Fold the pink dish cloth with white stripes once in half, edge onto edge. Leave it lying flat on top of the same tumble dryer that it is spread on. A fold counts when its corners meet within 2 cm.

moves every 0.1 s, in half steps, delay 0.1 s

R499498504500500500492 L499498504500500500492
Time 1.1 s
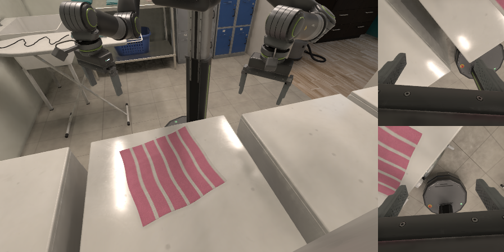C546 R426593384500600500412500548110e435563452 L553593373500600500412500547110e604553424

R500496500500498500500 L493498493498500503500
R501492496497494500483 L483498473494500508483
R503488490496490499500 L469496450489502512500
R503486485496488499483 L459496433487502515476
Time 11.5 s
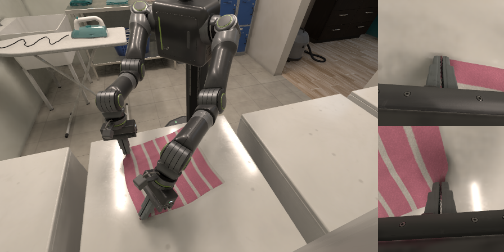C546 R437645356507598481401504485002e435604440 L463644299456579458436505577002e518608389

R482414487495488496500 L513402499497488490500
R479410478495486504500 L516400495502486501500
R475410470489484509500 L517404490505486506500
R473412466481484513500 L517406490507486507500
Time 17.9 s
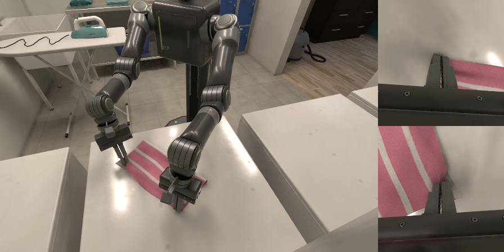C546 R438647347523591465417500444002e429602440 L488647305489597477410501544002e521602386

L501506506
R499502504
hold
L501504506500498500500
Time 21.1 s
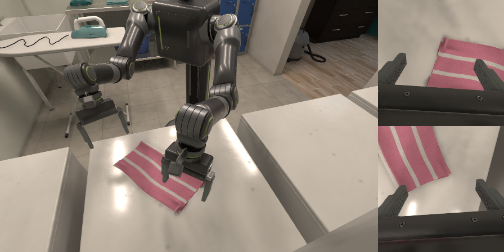C546 R430624353523591466417500444110e423601440 L494624310489597477410500544110e528600384

hold
hold
hold
hold
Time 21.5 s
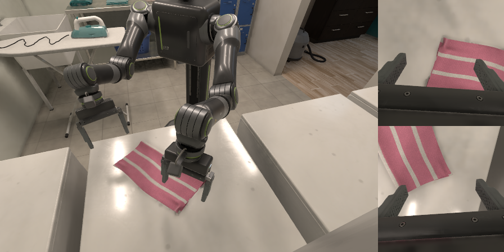C546 R430624353523591466417500444110e423601440 L493624310489597477410500544110e527600384

hold
hold
hold
hold
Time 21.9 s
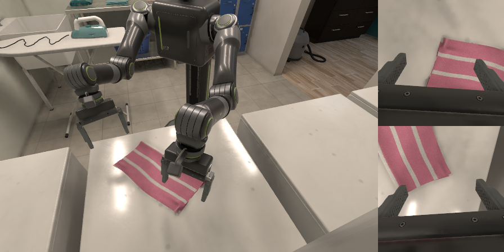C546 R430624353523591466417500444110e423601440 L493624310489597477410500544110e527600384

hold
hold
hold
hold
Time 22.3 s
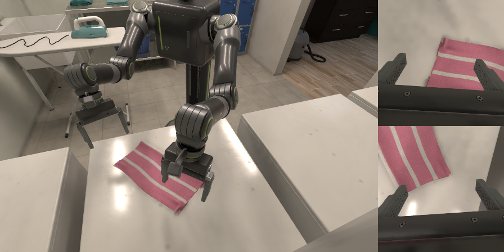C546 R430624353523591466417500444110e423601440 L493624310489597477410500544110e527600384

hold
hold
hold
hold
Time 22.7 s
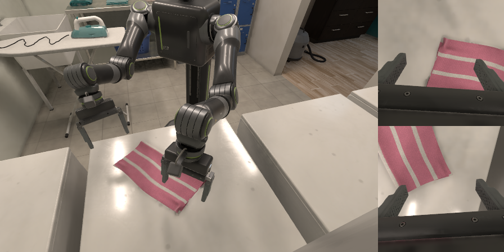C546 R430624353523591466417500444110e423601440 L493624310489597477410500544110e527600384

done
